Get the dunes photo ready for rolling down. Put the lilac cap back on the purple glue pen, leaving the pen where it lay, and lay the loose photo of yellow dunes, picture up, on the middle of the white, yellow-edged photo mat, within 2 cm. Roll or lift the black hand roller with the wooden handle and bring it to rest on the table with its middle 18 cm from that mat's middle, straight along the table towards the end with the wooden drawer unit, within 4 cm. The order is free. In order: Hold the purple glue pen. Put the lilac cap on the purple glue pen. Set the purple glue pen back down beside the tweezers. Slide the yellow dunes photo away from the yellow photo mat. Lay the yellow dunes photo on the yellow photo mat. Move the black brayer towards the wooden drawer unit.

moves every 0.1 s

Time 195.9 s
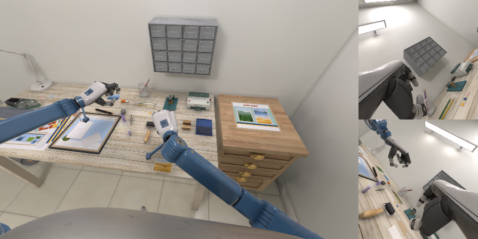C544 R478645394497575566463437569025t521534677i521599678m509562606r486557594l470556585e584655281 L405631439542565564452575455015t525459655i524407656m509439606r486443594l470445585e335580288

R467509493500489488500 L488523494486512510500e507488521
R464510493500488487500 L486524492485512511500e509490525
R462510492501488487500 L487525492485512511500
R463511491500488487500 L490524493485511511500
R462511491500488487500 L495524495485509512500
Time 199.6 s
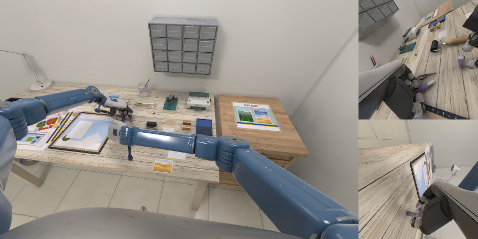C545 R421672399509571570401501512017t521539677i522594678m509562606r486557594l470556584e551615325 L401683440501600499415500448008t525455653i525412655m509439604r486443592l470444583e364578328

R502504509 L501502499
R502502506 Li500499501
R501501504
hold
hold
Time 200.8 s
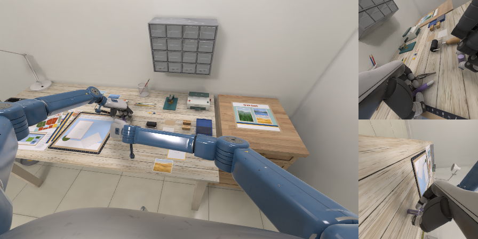C545 R421675402508571570401500512008t521546677i522589678m509562606r486557594l470556584e550615325 L401684440501600500415500448005t525452654i526414656m509439606r486443594l470444584e364578328

Ri500495500 Lt500498500
Rt500505500i501494500 Lt499497500i500504501
Rt500505500i501495500 Lt500501500i499500500
Rt500501499i500498499 Lt500499499i500502499m500499498r500500498l501500499
R501499499t500504498i500495498m500500498r500500498l501500499 Lt501497498i501503498m500501495r500500496l501499496
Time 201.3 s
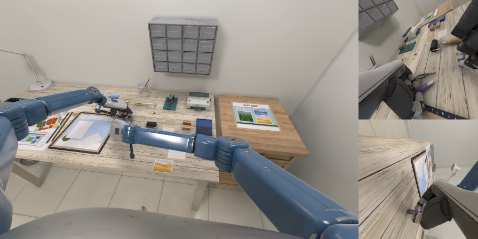C545 R421674402508571570401500512001t521550677i523584679m509562606r486557594l470556584e550615325 L401684440500600500415500448002t524452655i525417656m509439605r486443594l470444584e364578328

Rt501507498i501493498m500499495r500500496l501501496 Lm500501495r500500496
Rt501507498i501494498r500500496 L501498499t501495498i501505499m500500495r500500496l501499496
Rt501508498i501494498m500500495r500500496l501501496 L501495499t501491497i501508497m500500495r500500496l500499497
Rm500500495r500500496l501501497 L501492498t501489496i501510496m500500496r500500496l500499497
Rr500501496l500501497 L501489498m500500496r500499496l500499497
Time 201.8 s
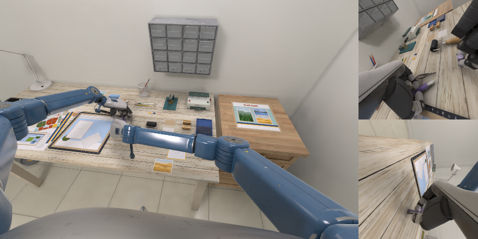C545 R421675402508571570401500512000t521551676i523582678m509562600r486557588l470557579e550615325 L401684440500600500415500448000t525450654i526419656m509439597r486443587l470443578e363577328

Rm500500496r500501496l500501497 L501489499t501489495i502511495m500500496r499499496l500499497
Rm500500496r500501496l500501497 Lm500500496r499499496l500499497
Rm500500496r499501496l500501497 Lm500499496r499499497l500499497
Rm500500496r499501497l500501497
Lm500498498r500498498
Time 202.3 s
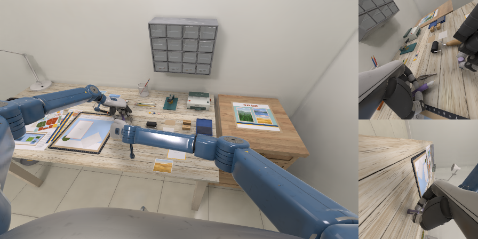C545 R421675402508571570401500512000t521551677i523582678m509562593r486558582l469559574e550615325 L401681440500600500415500448000t524449654i526419656m509438590r486442581l469441573e363576328

Rm500501497r500502498 L501497498
R501496498 L502496498
R501493498m500502498r500502499l500500499 L502494498r500498499l500500499
R502488498500502502500 L503491498
R504485498500504506500 L503488497
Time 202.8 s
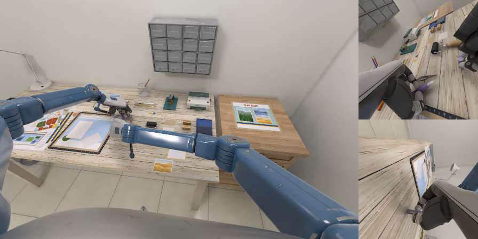C545 R421672402508571570401499513001t521551677i523583678m509564589r486561580l469559572e551615325 L401679440500600500415500448000t524449654i526419656m509437589r486439579l469441572e362575327

R507483496500508511500e510510495 L504485497
R510483494500512516500e514512494 L504484496
R512483492499515522500e517518489 L506485495500501499500
R514485492499518525500e518521486 L507487494501501498500
R515487491499519527500e515519487 L509490492501500497500
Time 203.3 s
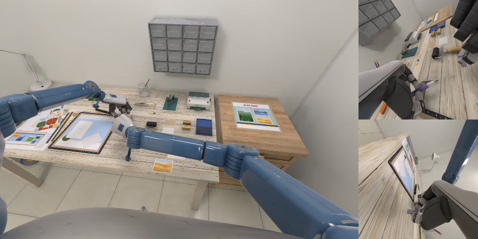C545 R426664399500574567412469535001t521551676i523583678m509564589r486561580l469559572e560623321 L404673439501600501414502449000t524449654i526419656m509437589r486439579l468441572e358571325

R515486491500520527500e513514489 L510493491502499496500
R515486491500520527500e507519484 L511495490503500496500
R514487491499520527500e499530474 L513497489503500495500
R513490492498520527500e493529474 L513496489503500495500
R513492494496521526500e492513487 L513496489503500494500
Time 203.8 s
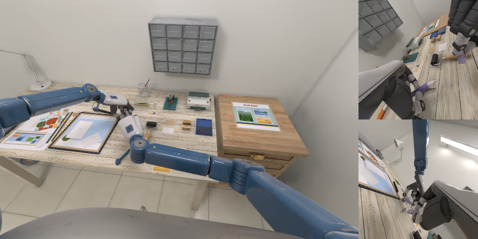C545 R433657395486574566454436562001t521551676i523583678m509564589r486561580l469559572e565634311 L410671434509599505415510448000t524449654i526419656m509437589r486439579l468441572e353572320

R512495496493521525500e490498501 L513497489503500494500
R510499498490520524500e489491509 L512498490503500495500
R509502499488519523500e487494506 L514497490503500495500
R509504500486519523500e487494506 L513497489503500494500
R509504499485519524500e488489509 L513496489503500494500
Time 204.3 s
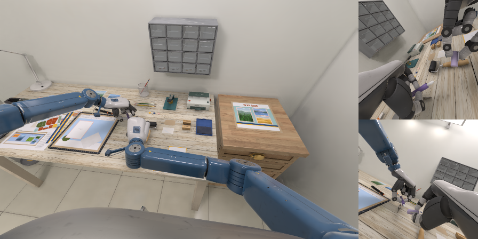C545 R437658394474577558508441581001t521551676i523583678m509564589r486561580l469559572e562633312 L417670430518598511416521449000t524449654i526419656m509437589r486439579l468441572e349574314

R509504500485519524500e490488511 L513497489503500495500
R509505500485519523500e491491507 L513497489503500495500
R509506499484518523500e493491508 L513498489502500495500
R509505499484518523500e496487511 L512497491502500495500
R510505499484518523500e498485513 L510497492502500496500
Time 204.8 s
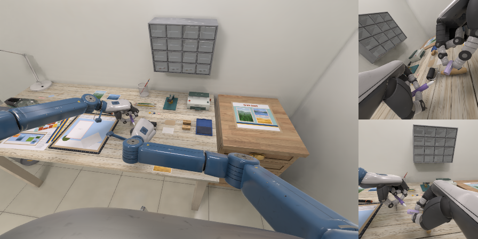C544 R440660394458576550551474582001t521551676i523583678m509564589r486561580l469559572e561628317 L423669426525595515418530450000t524449654i526419656m509437589r486439579l468441572e346577309

R510506499484518523500e499490508 L507498493502500497500
R509505499485518523500e500493505 L505498495501500498500
R507505500485517521500e498497502
R505505501487515518500e496495504 L502498499500501499500
R502505502489512513500e493497503
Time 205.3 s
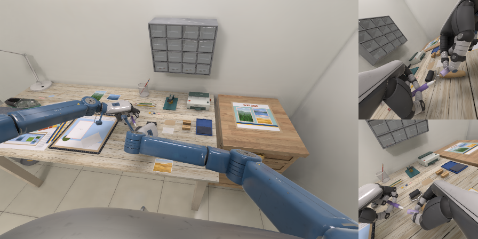C544 R443664394442566547576525560001t521551676i523583678m509564589r486561580l469559572e562626319 L426669424529594517420534451000t524449654i526419656m509437589r486439579l468441572e345578308

R500502503491509509500e492494505
R499501502493506505500e492492506
R500499502496504502500e494490507
hold
hold
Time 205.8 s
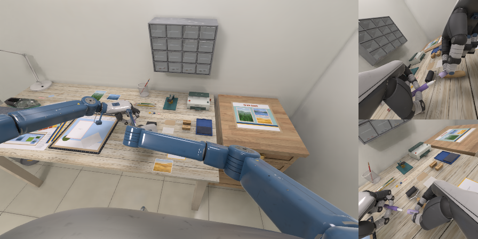C545 R443665395441565547579538548001t521551676i523583678m509564589r486561580l469559572e560623321 L426669424530594517419534452000t524449654i526419656m509437589r486439579l468441572e346578308

R501499499 Lt502489496i502511494
hold
Rt502508498i501493498
R499499500500501500500
R497500502501503501500t502509498i501492498
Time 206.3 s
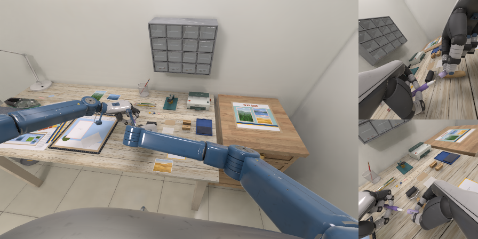C545 R443665395441566547579537548001t522551677i523583678m509564589r486561580l469559572e560623321 L426669424530594517419534452000t525449654i526419656m509437589r486439579l468441572e345578308

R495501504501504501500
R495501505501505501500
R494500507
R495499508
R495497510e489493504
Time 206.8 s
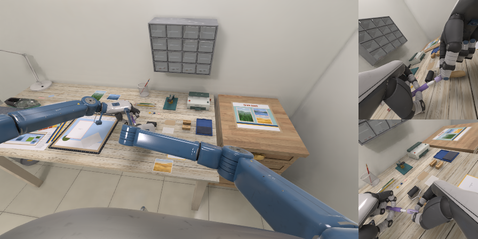C545 R440666399443565551582538543001t522552677i522583678m509564589r486561580l469559572e554623320 L426669424530594517419534452000t525449654i526419656m509437589r486439579l468441572e346578308

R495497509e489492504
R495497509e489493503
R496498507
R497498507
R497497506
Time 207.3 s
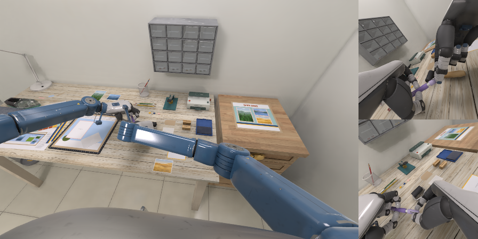C545 R437666404443565551582538543001t522552677i522583678m509564589r486561580l469559572e550620321 L426669424530594517420534451000t524449654i526419656m509437589r486439579l468441572e346578308

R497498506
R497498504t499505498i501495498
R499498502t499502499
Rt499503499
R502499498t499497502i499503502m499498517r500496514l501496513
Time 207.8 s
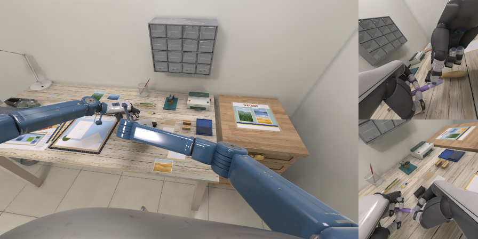C545 R435665407443565551582538543000t523558675i524576676m509564589r486561580l469559572e548619322 L426669423530594517419534452000t525448654i526420656m509437589r486439579l468441572e346578308

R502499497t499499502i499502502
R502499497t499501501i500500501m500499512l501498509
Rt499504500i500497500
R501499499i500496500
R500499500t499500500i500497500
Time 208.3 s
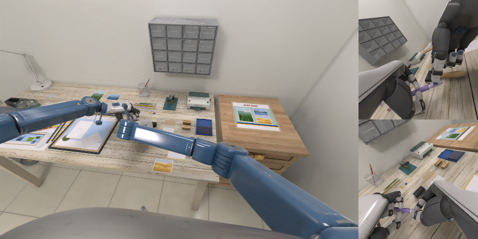C545 R436665406443564551582538543000t521558677i523577678m509562605r486557593l470555584e548620322 L426669423530594517419534452000t525448654i526420656m509437589r486439579l468441572e346578308

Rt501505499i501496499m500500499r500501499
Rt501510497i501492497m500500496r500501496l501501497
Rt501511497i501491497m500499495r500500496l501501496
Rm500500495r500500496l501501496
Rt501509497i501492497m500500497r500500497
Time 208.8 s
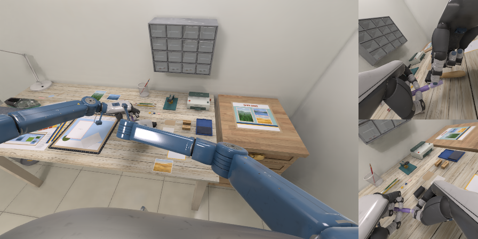C545 R436666406443565551582538543000t521559677i523576678m509561600r486557589l470556581e548620322 L426669423530594517419534452000t525448654i526420656m509437589r486439579l468441572e346578308

Rt501503498i501497498m500500499r500500499l501500500
Rt500492500i499507500m500500503r500500503l500500502
Rt500484500i498514500m500499505l500498504
Rt500485500i498514500m500500503r500500503l500500503
Ri499511500m500500503r500500503l500500502
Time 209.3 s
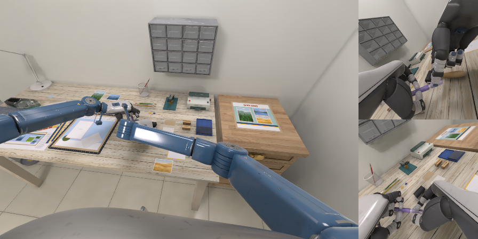C545 R436666406443565551582538543007t521546676i522587678m509561603r486557591l470555583e548620322 L426669423530594517419534452000t525448654i526420656m509437589r486439579l468441572e346578308

hold
Ri500501500l500500501
hold
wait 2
L500498499499500500500
R502498498499500499500 L500498499497500499500
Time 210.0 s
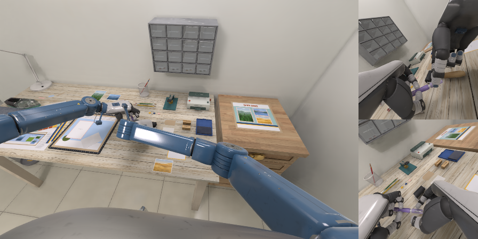C545 R436666406443565551582538543012t521543676i522591678m509561605r486557593l470556585e548620322 L426669423530594516419534451000t525448654i526420656m509437589r486439579l468441572e346578308

R503498497498500499500e497493505 L501498500495501497500
R503498496497500498500e497488508 L501498500492502495500
R503498497497500498500e497487508 L500498500491502495500
R502498497497500499500e496489507 L500498500491502495500
Re496494504 L500498500491503495500
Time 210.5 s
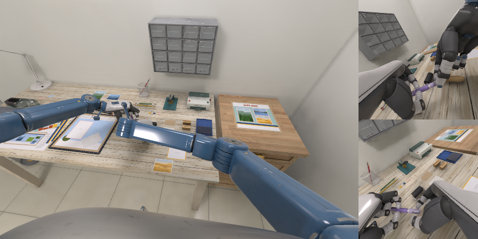C545 R436666405445568548583538542012t521543676i522591678m509561605r486557593l470556585e549615325 L426669423537593505421534449000t525448654i526420656m509437589r486439579l468441572e349580312

L501498500491503495500
L501499500492502496500
L501499499494501498500
hold
hold
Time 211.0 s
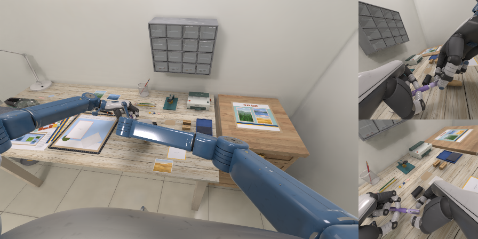C545 R437666405445569548583538541012t521543676i522591678m509561605r486557593l470556585e549615325 L426668423543590491421533448000t525448654i526420656m509437589r486439579l468441572e354582317

L501498499500500500500
hold
hold
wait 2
R502497499501498500500t500502500i500499500
R503497499501497500500t500504500i500497500
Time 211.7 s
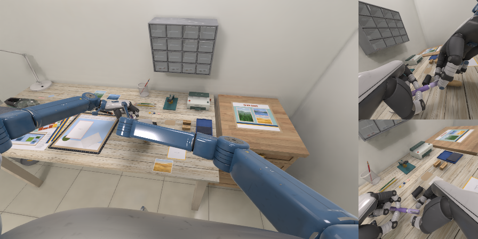C545 R437665405444568547582537543011t522544676i522590678m509561605r486557593l470556585e549615325 L426668423543590491421533448000t525448654i526420656m509437589r486439579l468441572e354582317

R503497499500497500500
Rt500503500i500497500
Rt500503500i500497500
Ri500497500
R501499499t500503500i500497500
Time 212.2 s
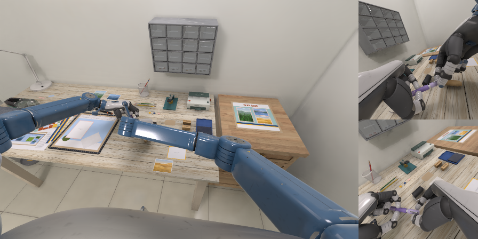C545 R437665405443569546581538544004t522548676i522586678m509561605r486557593l470556585e551615325 L426668423543590491421533448000t525448654i526420656m509437589r486439579l468441572e354582317

Rt499503500i500497500
Ri500496500
Rt500499500i499500500
Rt501503499i501497499m500500499r500500499l501500499
Rt501507498i501494498m500500495r500500496l501500496
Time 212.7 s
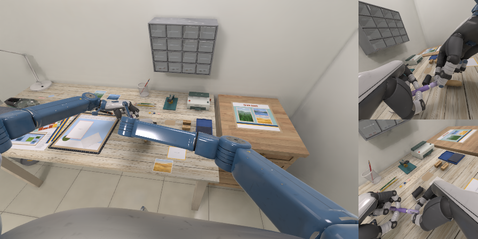C545 R437665405443568546581538544002t521549676i522584678m509561605r486557593l470556584e551615325 L426668423543590491421533448000t525448654i526420656m509437589r486439579l468441572e354582317

Rt501508498i501494498
R500498500i501493498m500500495r500500496l501501496
R499498501t501507498m500500495r500500496l501501496
R498498503t501508498r500500496
R498499504i501493498m500500496r499501496l500501497
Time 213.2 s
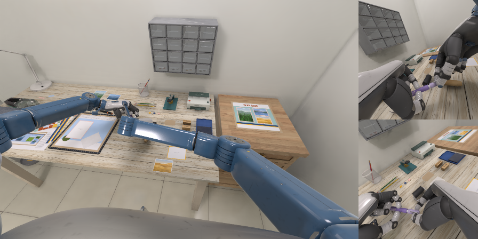C545 R436665406443569546581538544000t521551676i523583678m509562597r486557586l470557577e550615325 L426668423543590491421533448000t525448654i526420656m509437589r486439579l468441572e354582317

R498499503t501510497i501492497m500500496r499501496l500501497
R499499502i501491497m500500496r500501496l500501497
R500498500m500500496r500501497l500501497
R501498499m500501497r500502498
R502498498
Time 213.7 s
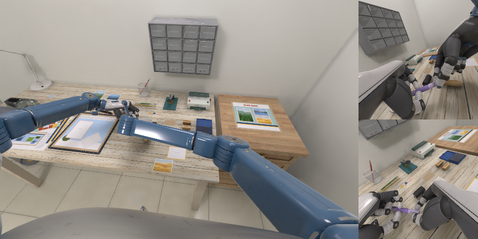C545 R436665406443569546581538544000t521551676i522583677m510563591r486559581l469559573e549614325 L426668423543590491421533448000t525448654i526420656m509437589r486439579l468441572e354582317

R502499498t502510497m500502498r499502498l500501499
R501499499
R500499500
hold
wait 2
R500499501
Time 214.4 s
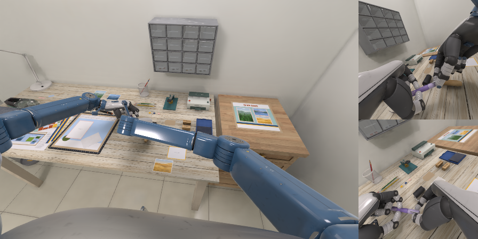C545 R436665406443569546581538544001t521551676i522583677m510564589r486560579l469560572e549614325 L426668423543590491421533448000t525448654i526420656m509437589r486439579l468441572e354582317

R499499502
hold
hold
hold
Rt502505499i501495499 Lt502491496i502510495
Rt499500500i500499500 Lt502492497i502509496
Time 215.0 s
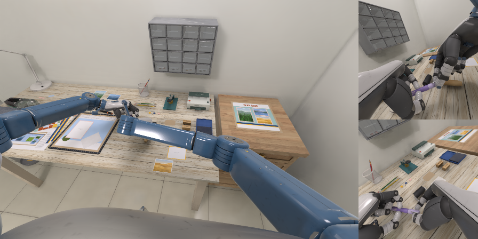C545 R436665407443569546581538544001t521552676i522583678m510564589r486560579l469560572e549614325 L426668423543590491421533448000t525448654i526420656m509437589r486439579l468441572e354582317

Rt500499500i500501500 Lt502493497i502508496
Lt502494497i501507496
Rt501499500i500501500
Ri500501500 Lt501494498i501507497
R501498499t500494500i499505500m500500501r500500501l500500501 Lt501494498i501506497
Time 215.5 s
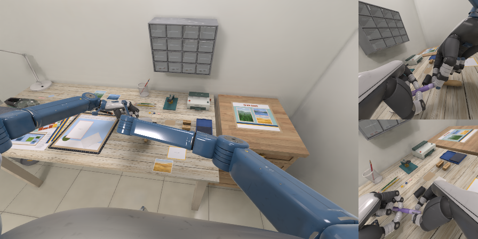C545 R436665407443569546581538544004t521550676i523585678m510564589r486560579l469560572e549614325 L426668423543590491421533448000t525449655i526420656m509437589r486439579l468441572e354582317

Rt501493500i499507500m499501505r500497504l500500504
Ri499505500m499498509r500498509l501497507
Rm499498511r500499506l501496508
Rt500499500r500500503
R502497498m500500503r500500503l500500502
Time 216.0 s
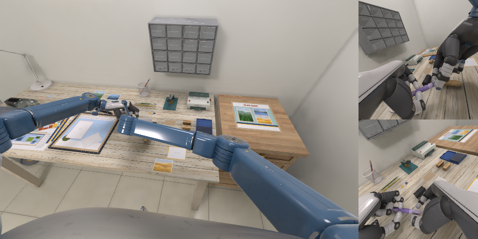C545 R436665407443568546581538544013t521543676i522592678m509562600r486558587l469556581e549614325 L426668423543590491421533448000t525449655i526420656m509437589r486439579l468441572e354582317

R504494496m500500503l501500503e501497502
R508491493m500500503r500500503e506497503
R512486490m500500503r500500503e510498503 L498499501500500501500
R515482487m500500502r500500503e514498503 L493499505499500503500
R517479485501499499500e517497504 L486500510498500506500
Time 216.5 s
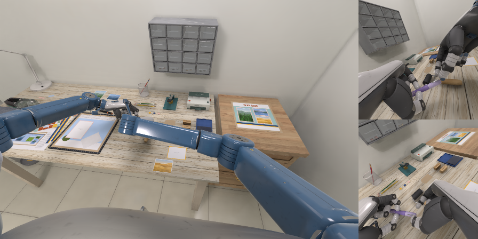C545 R439661404443568546581538544013t521543676i522592678m509562604r486558592l469556584e555613327 L426669423543590491421532448000t525449655i526420656m509437589r486439579l468441572e355582318

R519480483502497497500m500500501e519496504 L479501514497500509500
R519484480503494493500e519494505 L474502518497500512500
R518488477505490489500r500499501e519490507 L472501520497500513500
R518493475507487485500e519487508 L472503520496500513500
R517496473508485482500e518484508 L473503519496499513500
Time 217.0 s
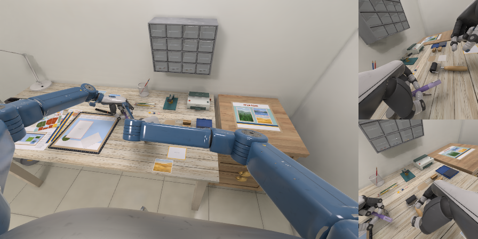C545 R450652393448573545579521557013t521543676i522592678m509562605r486557594l470556584e566609330 L410671433525596484417513446000t525449655i526420656m509437589r486439579l468441572e363578327

R517497473508484481500e516482509 L477505516497500512500
R517497473508484481500e516481509 L483508511499500509500
R516497474508484482500e514480509 L491512506500500506500
R515498474508485483500e512480508 L496514501
R513499478506488486500e509483506 L500515499
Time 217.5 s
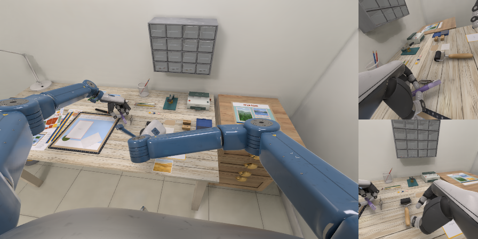C545 R459652379461581544561487578013t521543676i522592678m509562605r486557594l470556584e575599334 L401677439513597481416501445000t525449655i526420656m509437589r486439579l468441572e372580335

R509499485504491490500 L501515498
R505499492502495494500 L501511498500500501500
L501508498
R501499498500499499500 L501504498
L501502498
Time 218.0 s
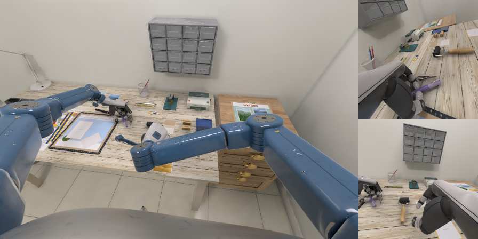C545 R461652375465583544552478582013t521543676i522592678m509562605r486557594l470556584e577596335 L401683439513597480416500445000t525449655i526420656m509437589r486439579l468441572e376584336

L501500498
hold
hold
Rt500502501i501502500
Rt501511497
